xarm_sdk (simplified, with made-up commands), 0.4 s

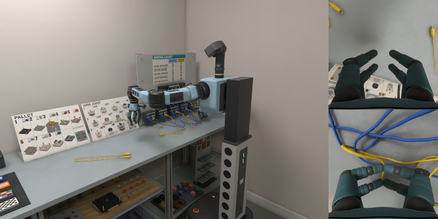R 395 -284 17, -6 -8 -100, 85 -53 0, 0, tips 19 -5 110, 19 7 110, -19 7 110, -19 -8 110. L 436 454 161, 1 0 -100, -42 91 0, 24, tips 18 20 131, 19 -20 131, -19 -20 131, -19 20 131. Base. Camera -795 1304 626, 71 -66 -25, -68 -73 -2
right.set_servo_cartesian([395.4, -283.8, 17.0, -179.8, 5.6, 57.8])
right.set_gripper_position(0)
right.move_thumb(18.6, -4.9, 109.7)
right.move_index(18.6, 7.2, 109.5)
right.move_middle(-18.6, 6.8, 110.0)
right.move_ring(-18.6, -8.0, 110.2)
left.set_servo_cartesian([436.3, 453.6, 160.7, -179.9, 0.5, -154.9])
left.set_gripper_position(182)
left.move_thumb(18.4, 20.2, 131.1)
left.move_index(18.6, -19.9, 131.0)
left.move_middle(-18.6, -20.1, 131.0)
left.move_ring(-18.6, 20.2, 131.3)
base.move(0.0, 0.0, 0.0)

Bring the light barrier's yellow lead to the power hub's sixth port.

right.set_servo_cartesian([398.0, -287.3, 19.0, -179.9, 5.5, 41.7])
right.move_thumb(18.6, 2.9, 103.7)
right.move_index(18.6, -4.2, 100.9)
right.move_middle(-18.6, -6.2, 99.6)
right.move_ring(-18.6, 4.9, 100.1)
left.set_servo_cartesian([436.5, 453.4, 160.8, -179.9, 0.5, -154.9])
left.set_gripper_position(188)
left.move_thumb(18.8, 20.4, 130.6)
left.move_index(18.6, -21.1, 130.7)
left.move_middle(-18.6, -20.5, 130.5)
left.move_ring(-18.6, 20.7, 130.9)
